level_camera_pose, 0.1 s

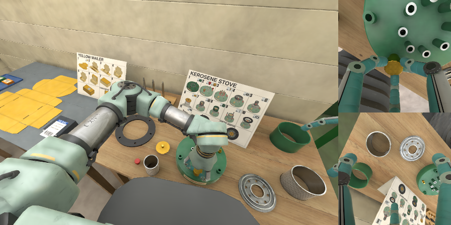R 460 344 187, 0 100 0, -98 0 21, 142, tips 0 -82 147, 71 41 147, -71 41 147. L 115 546 213, 0 100 0, 66 0 75, 29, tips 0 20 146, 20 -12 146, -21 -12 146. Base. Camera 641, 0 72 69, 100 0 0
R615586297500600500402500521142t500500500i500500500m500500500 L529636303500600500566500575029t500500500i500500500m500500500 B500500500

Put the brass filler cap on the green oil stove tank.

L529637304500600500566500575014t500480490i475513486m527517483
